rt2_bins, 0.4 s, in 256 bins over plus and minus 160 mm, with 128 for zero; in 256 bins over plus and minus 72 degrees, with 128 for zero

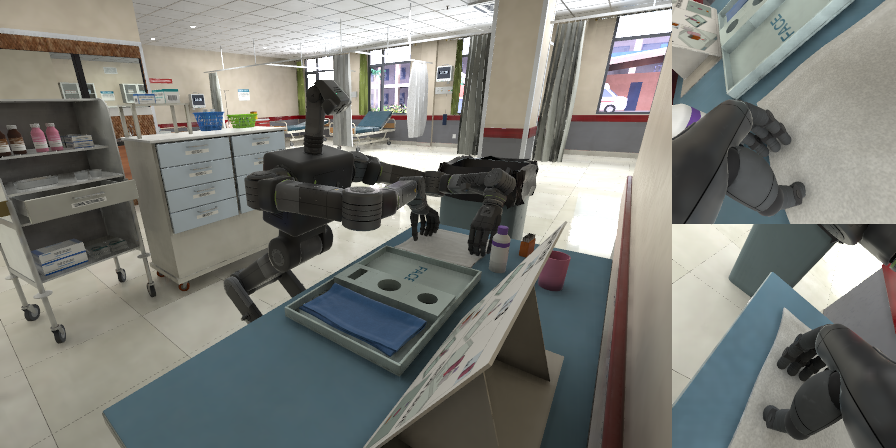R 348 219 16, 0 0 -100, 1 100 0, 43, tips 14 18 124, 21 76 125, 4 76 125, -12 77 122, -28 79 109. L 547 218 17, 0 0 -100, 0 100 0, 44, tips 15 -17 124, 21 -76 125, 4 -76 125, -13 -77 122, -28 -79 109. Base. Camera 834 -821 465, -60 72 -34, 77 63 -3

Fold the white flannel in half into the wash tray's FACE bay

0 128 128 128 128 128 128 183 129 132 128 128 124 128 128 123 128 128 124 128 128 123 128 128 128 127 128 128 128 181 128 124 128 128 132 128 128 132 128 128 133 128 128 131 128 128 128 128
